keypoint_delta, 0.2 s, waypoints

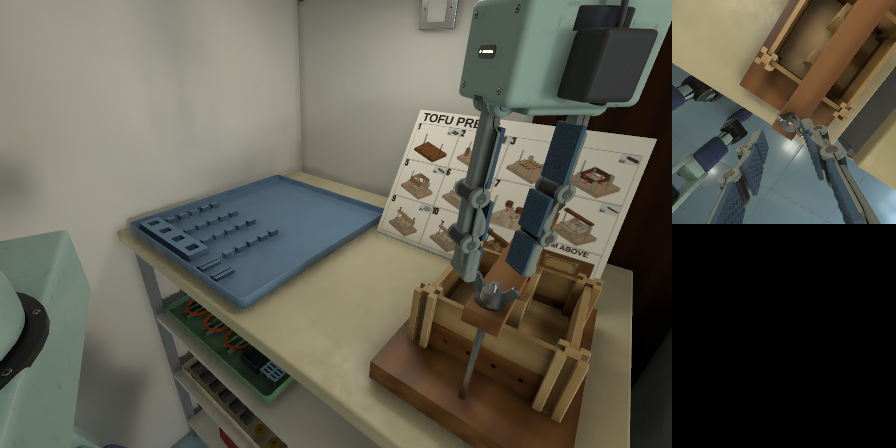R 142 150 244, 0 100 1, 99 0 17, 42. Base. Camera 382, 1 46 89, 100 -2 0

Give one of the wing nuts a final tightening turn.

R468476489481499497516499503 B500500500
